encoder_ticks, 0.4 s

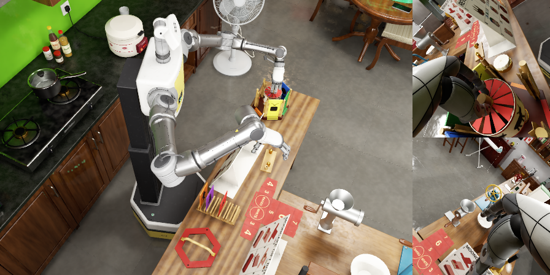R joints 70 96 -41 101 -88 79 -153, 559 -400 643, 0 0 -100, 100 0 0, 104, tips 9 -10 133, 25 112 135, 6 113 135, -11 113 131. L joints 35 50 -27 69 95 -81 -83, 629 407 174, 3 -2 -100, -2 100 -2, 14, tips 16 -35 134, 26 -66 136, 7 -66 136, -11 -44 70. Torso joints 932. Base. Camera 408 -1304 1898, -7 60 -80, 99 13 1
2846,3138,1576,3196,1045,2947,305,104,9,-10,133,25,112,135,6,113,135,-11,113,131,2443,2616,1742,2838,3134,1124,1106,14,16,-35,134,26,-66,136,7,-66,136,-11,-44,70,932,0,0,2048

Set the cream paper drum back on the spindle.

2847,3138,1576,3196,1045,2947,306,104,9,-10,133,25,112,135,7,113,135,-11,113,131,2470,2618,1731,2834,3130,1097,1139,0,17,-47,131,25,-60,134,7,-61,134,-11,-44,65,932,0,0,2048
